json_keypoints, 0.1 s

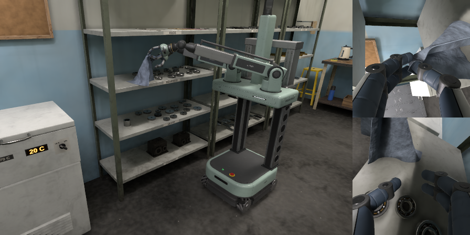R 503 -629 1093, 85 -2 -52, 24 -88 42, 31, tips 0 -24 145, 12 23 147, -12 23 146. L 624 -501 1198, 63 -70 -32, -21 23 -95, 0, tips 0 8 146, 12 -4 148, -12 -5 148. Camera 1621 976 1442, -60 -70 -38, -77 64 2
{"right": {"points": [400.9, -626.7, 1156.1, 497.1, -606.9, 1082.6, 509.2, -651.1, 1103.9], "thumb": [0.0, -24.2, 145.4], "index": [11.5, 23.5, 146.7], "middle": [-11.5, 23.3, 146.3]}, "left": {"points": [547.7, -416.1, 1236.2, 621.8, -498.3, 1188.7, 626.0, -503.0, 1207.6], "thumb": [0.0, 7.5, 146.5], "index": [11.5, -4.5, 147.8], "middle": [-11.5, -4.6, 148.0]}}

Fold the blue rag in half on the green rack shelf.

{"right": {"points": [393.9, -621.6, 1152.1, 492.2, -587.0, 1087.6, 504.5, -634.4, 1100.8], "thumb": [0.0, -24.1, 145.4], "index": [11.5, 23.9, 147.0], "middle": [-11.5, 23.2, 146.3]}, "left": {"points": [555.2, -411.6, 1260.6, 630.3, -494.8, 1216.6, 634.1, -499.0, 1235.8], "thumb": [0.0, -8.1, 139.2], "index": [11.5, 8.4, 142.1], "middle": [-11.5, 8.3, 142.2]}}
